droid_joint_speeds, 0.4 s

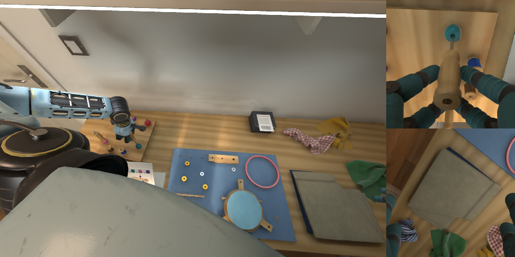R joints 86 94 -87 113 90 -88 -41, 378 -440 333, 0 0 -100, 50 87 0, 112, tips 19 -66 131, 19 66 131, -19 66 131, -19 -66 131. L joints 57 97 -100 120 56 -63 57, 269 477 154, -5 26 -96, -94 -34 -5, 17, tips 18 16 131, 19 -17 131, -19 -6 131, -19 6 131. Torso joints 852. Base. Head 29 57. Camera 113 33 759, 47 26 -84, 48 -88 0

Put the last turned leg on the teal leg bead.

[0.00, 0.00, 0.00, 0.00, 0.00, 0.00, 0.00, 0.00, 0.000, 0.000, 0.000, 0.000, 0.000, 0.000, 0.000, 0.000, 0.000, 0.000, 0.000, 0.000, -0.12, -0.21, -0.10, -0.22, -0.13, 0.18, 0.14, 0.98, 0.000, 0.003, 0.001, 0.000, 0.003, -0.003, 0.000, 0.000, 0.000, 0.000, 0.000, 0.000, 0.000, 0.000, 0.000, 0.000, 0.00, 0.00]
